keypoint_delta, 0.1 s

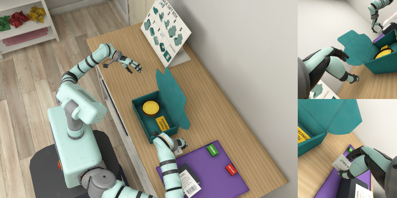R 149 1237 494, -3 100 -2, 91 4 40, 35, tips 13 14 105, 17 62 105, 3 62 105. L -69 1188 943, 58 77 -28, -69 64 34, 60, tips 12 -3 104, 18 -76 105, 3 -76 105. Base. Camera 2202, 1 84 54, 100 -1 0

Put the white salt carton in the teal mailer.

R467501549511499506484499494t500514498i500492498m500494498 L500500501497504501503498498t500500500i500500500m500500500 B500500500
